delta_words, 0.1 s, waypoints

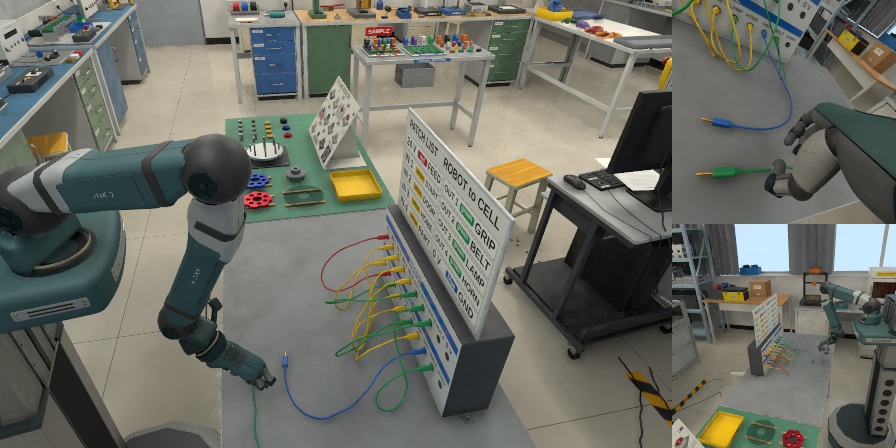R -172 833 568, 4 98 17, 92 3 -39, 14, tips 17 27 106, 17 68 108, 6 43 74. Base. Camera 889, 1 58 81, 100 -1 0

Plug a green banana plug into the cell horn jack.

R left 14 down 15 near 2 tipnear 3 ccw 3 open 1t500499500i499501500m500500501 B500500500
